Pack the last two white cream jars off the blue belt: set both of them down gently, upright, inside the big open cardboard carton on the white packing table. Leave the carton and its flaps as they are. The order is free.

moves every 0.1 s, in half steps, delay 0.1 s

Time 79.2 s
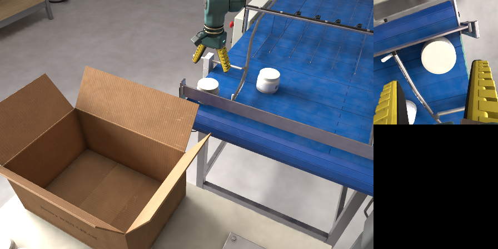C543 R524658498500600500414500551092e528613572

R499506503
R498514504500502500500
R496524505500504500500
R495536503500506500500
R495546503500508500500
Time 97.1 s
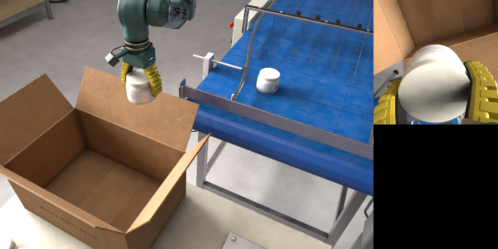C543 R466640434500600500413500550080e492605497

B556502500
B550501501
B543501501
R501498502 B536501500
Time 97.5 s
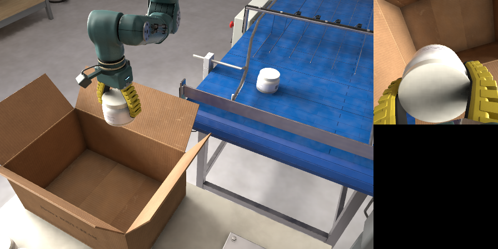C543 R455640413500600500413500550080e482605477

B528500500
B520500500
B511501500
hold
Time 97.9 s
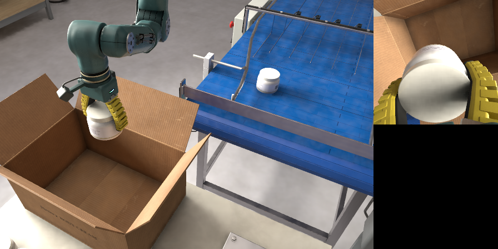C543 R449640404500600500413500550080e477605469

hold
hold
hold
hold
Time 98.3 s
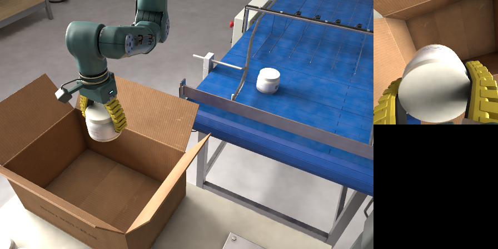C543 R449640404500600500413500550080e477605469

R500502500
R500508500
R500516500
R500522500
R498532501
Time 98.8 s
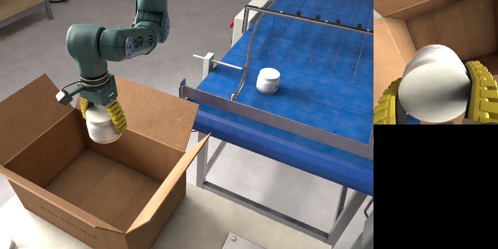C543 R449643404500600500413500550080e477606470

R498540501
R500546500
R500550500
R500556500
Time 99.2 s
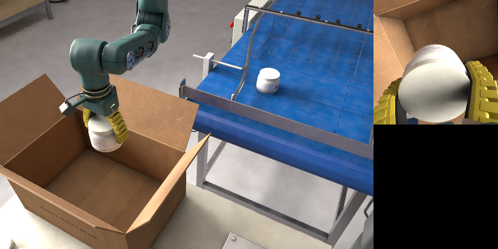C543 R449652404500600500413500550080e478607472

R500562500
R500568500
R501572502
R503574501
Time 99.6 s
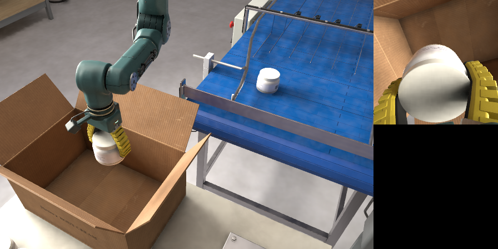C543 R449667404500600501413500550080e478609472

R504576502
R501576502
R498578501
R498578501
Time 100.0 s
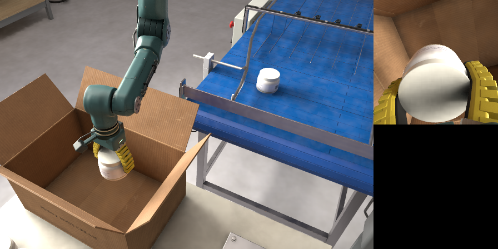C543 R450684404500600501413500550080e478613471

R499578503
R499576503
R498572501
R501570502
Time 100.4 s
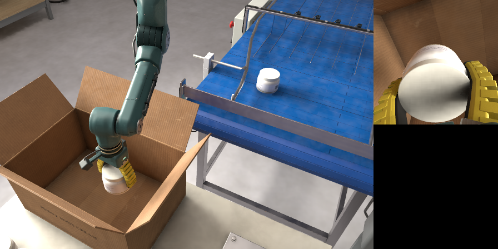C543 R449702404500600501413500550080e477616467

R502570503
R501568502
R500566500
R500560500
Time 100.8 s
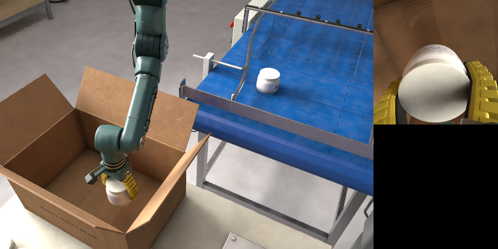C543 R449718405500600500413500550080e476620461

R501556502
R500548500
R499542498
R499534498
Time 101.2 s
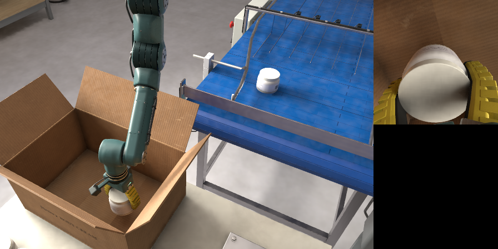C543 R450730405500600500413500550080e474623454

R502528499500502500500
R503518501
R502510499
hold
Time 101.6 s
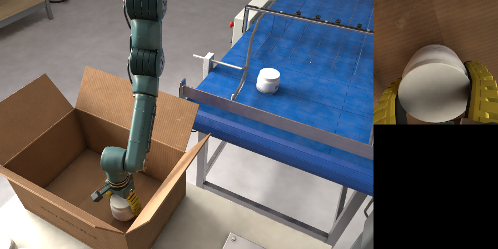C543 R450736405500600500414500551080e474624450

hold
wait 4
R500500500
hold
R500502500
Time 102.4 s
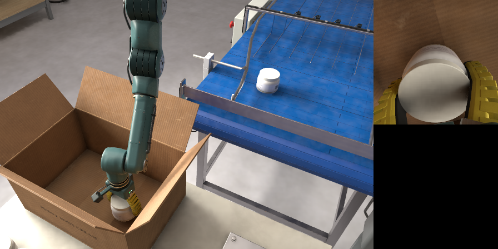C543 R450737405500600500414500551080e474624450

R499502498
R499502498
R499502498
R500504500
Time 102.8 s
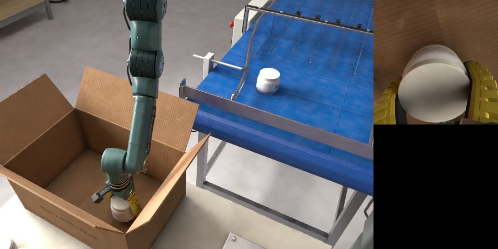C543 R450737404500600500414500551080e473624449

R501504502
R501504502
R499506498
R500506496
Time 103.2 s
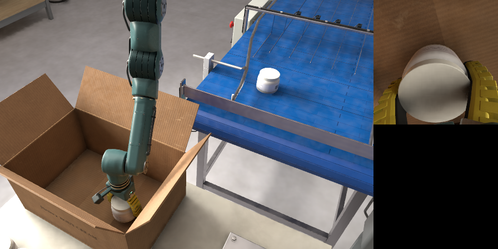C543 R450739405500600500414500551080e473624447

R501504497
R501504502
R500506500
R499506498
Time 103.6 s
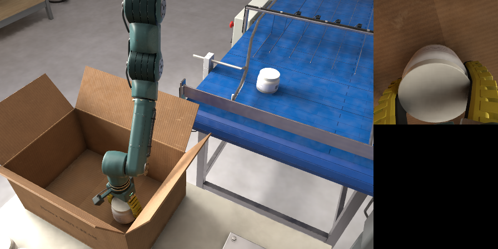C543 R450740405500600500414500551080e473624446

R498506501
R499506503
R500506500
R502506499
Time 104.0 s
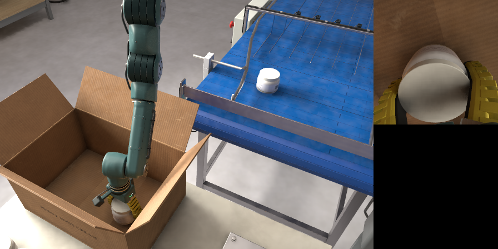C543 R450742405500600500414500551080e472625444

R499506498
R499504498
R498504501
R500498500
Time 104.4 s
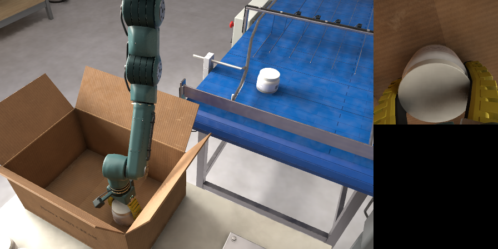C543 R450743404500600500414500551080e472625442

hold
hold
hold
hold
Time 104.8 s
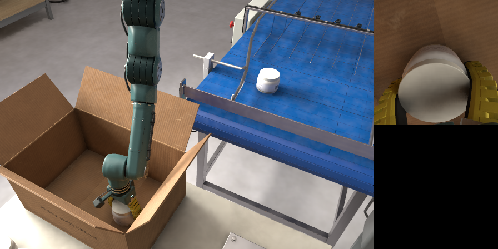C543 R450743404500600500414500551080e472625442

hold
R501500502
R501502502
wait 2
R500498500
hold
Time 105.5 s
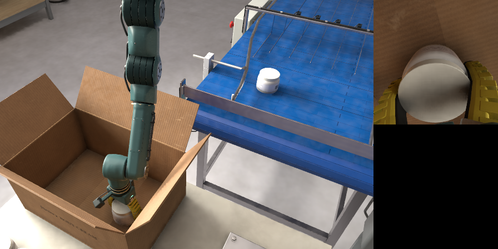C543 R450743405500600501414500551080e472625442

hold
hold
R500500500500500500514
hold
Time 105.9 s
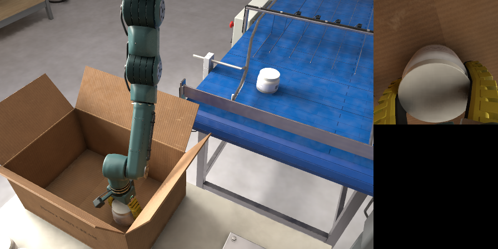C543 R450743404500600500414500551081e472625442

hold
hold
hold
hold
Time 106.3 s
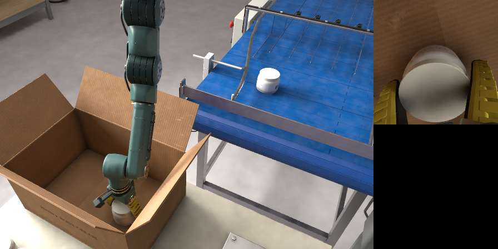C543 R450743404500600500414500551092e472625443

R501498502
R501492502
R500480500
R498468497
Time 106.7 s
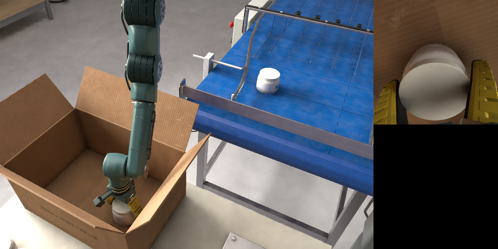C543 R450741404500600500414500551092e473624445

R497458499500498500500
R497448499
R500438500
R502430499
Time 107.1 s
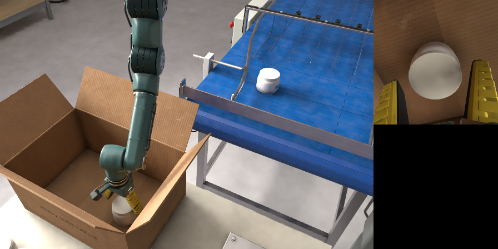C543 R449730404500600500413500550092e475622455

R500424500
R500418500
R500416500
R502414499
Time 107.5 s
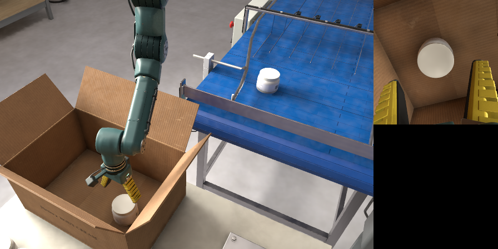C543 R450712404500600500413500550092e476618465

R504410500
R506406503
R503404505
R500404504
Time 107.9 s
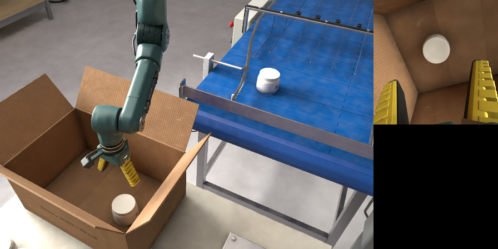C543 R451691405500600500413500550092e477613472

R498406501
R496408500e505490509
R496412500e505494504
R499418503e503494501
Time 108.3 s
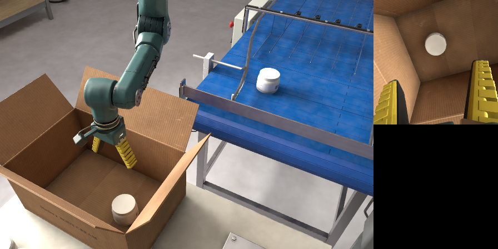C543 R450671405500600499413500550092e478610475

R500426500502500499500
R500432500
R500438500
R500444500
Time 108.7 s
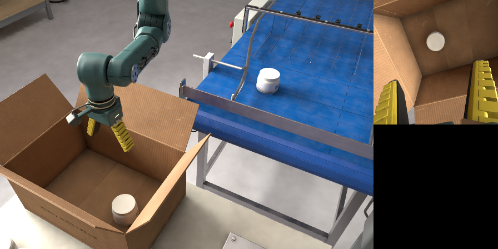C543 R450656405500600499413500550092e478608474

R497454499
R497464499
R499476498
R500486500
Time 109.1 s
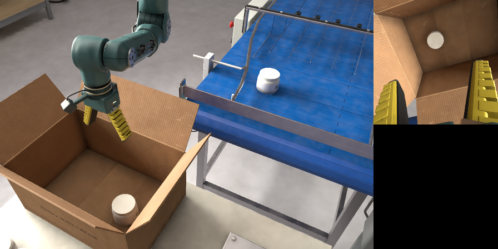C543 R450648405500600500413500550092e478608472

R500494500
R500498500
hold
hold
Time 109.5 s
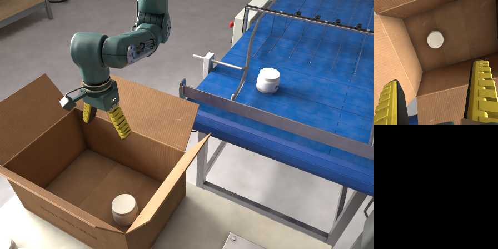C543 R450647405500600500413500550092e478607472

hold
B496500500
B489500500
B480499500
B472499500
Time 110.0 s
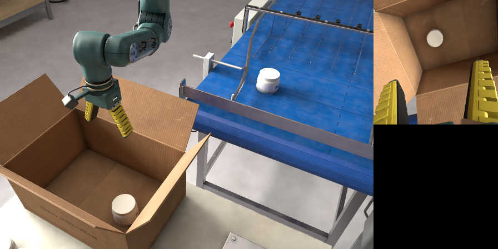C543 R452647409500600500413500550092e480608476

B464499500
B457499500
B451499501
B446499501
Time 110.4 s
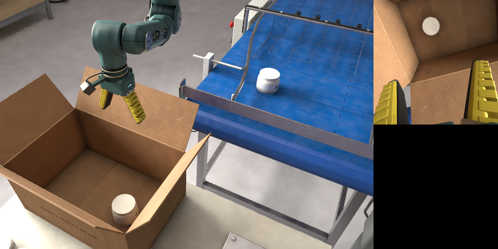C543 R460647425500600500413500550092e489608492

B441499500
B437498500
B433498500
B431499500
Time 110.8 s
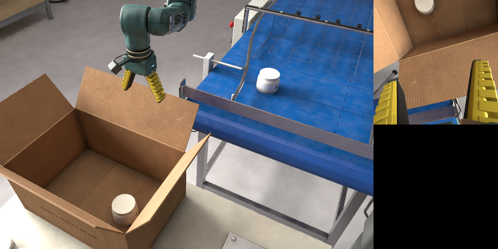C543 R473647449500600500413500550092e502608516

B430499500
B430498501
B431498501
B432499500
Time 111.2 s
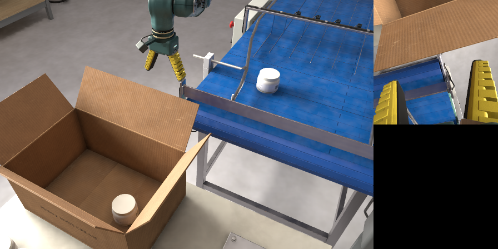C543 R488647476500600500413500550092e516608543

B435499500
B438499501
B442499501
B448499500
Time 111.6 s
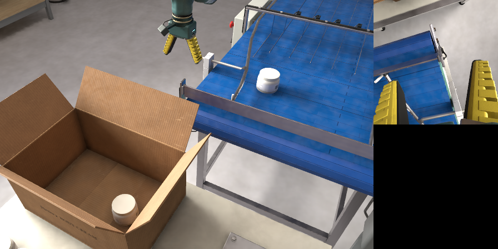C543 R502647500500600500413500550092e530608567

B454499500
B460499500
B467499500
B475500500
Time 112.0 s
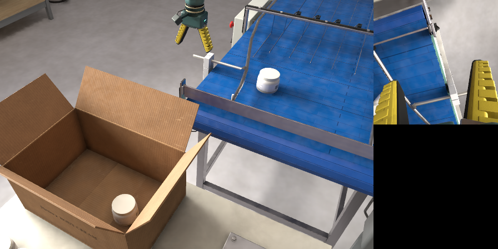C543 R510647516500600500413500550092e538607583

B483500500
B491499500
hold
hold
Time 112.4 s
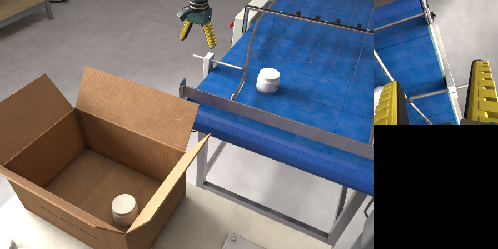C543 R512647520500600500413500550092e540607587

hold
hold
hold
R504502500
R513502499
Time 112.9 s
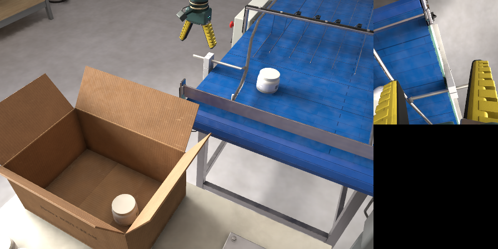C543 R513647520500600500413500550092e540607587

R524504498
R534504499
R543504498
R552502497
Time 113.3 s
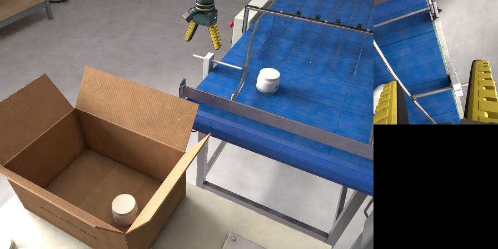C543 R520648520500600500413499550092e536607591

R560504500
R568508504
R574510503
R579510500
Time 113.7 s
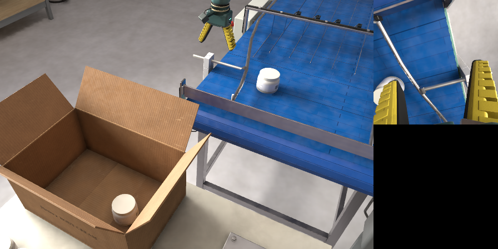C543 R534649520499600500413499550092e525605593

R584510497
R586510496
R588510492
R591510493
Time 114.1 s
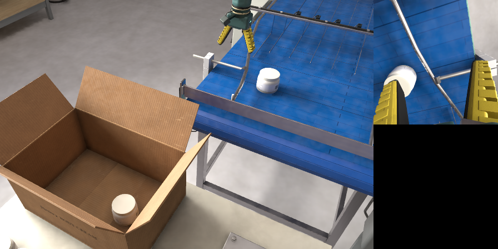C543 R553651519499600500413499550092e517607583

R593508492501502497500
R591508493
R588508495
R582508498
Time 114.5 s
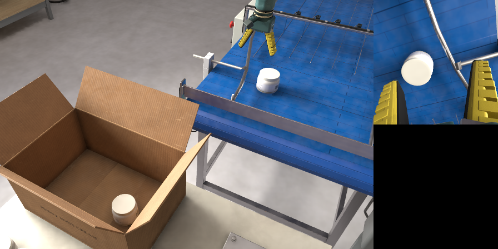C543 R572653518499600500414499550092e523611571

R573518494
R558532492
R534544494
R515550498
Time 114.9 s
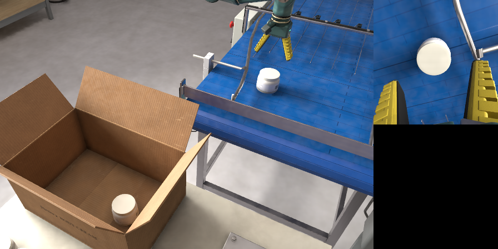C543 R585660517499600500414499550092e530614566

R504548500
R502540499
R499528498
R498518501
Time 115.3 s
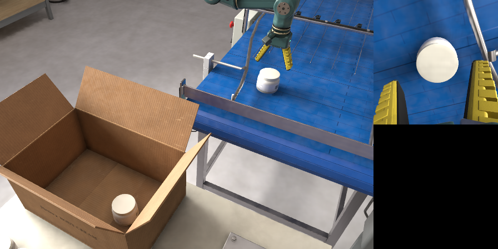C543 R585669517500600500414500550092e529615566

R498510501
hold
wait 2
R500502500
R501506502
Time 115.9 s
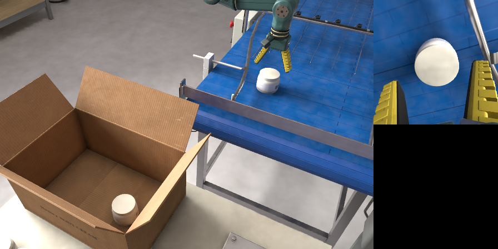C543 R585670517500600500414500550092e529615566

R501512502
R500518500
R499522498
R499524498
